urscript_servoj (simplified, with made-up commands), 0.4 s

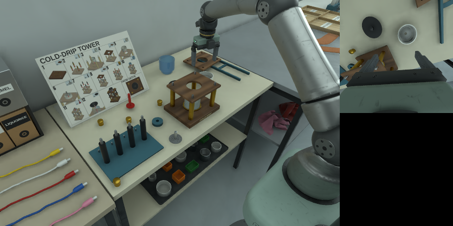R joints 16 48 -4 67 3 67 -4, 658 -196 163, -1 0 -100, -26 -97 0, 104. Torso joints 519. Base. Camera 30 561 690, 57 -49 -66, -65 -76 1
servoj([0.2717, 0.8308, -0.0659, 1.1607, 0.0543, 1.1612, -0.0733])
rq_move(13)
set_torso([0.519])
set_base([0.000, 0.000, 0.0000])

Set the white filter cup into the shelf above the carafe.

servoj([0.3318, 1.0089, -0.0801, 1.0033, 0.0706, 1.1320, -0.0700])
rq_move(12)
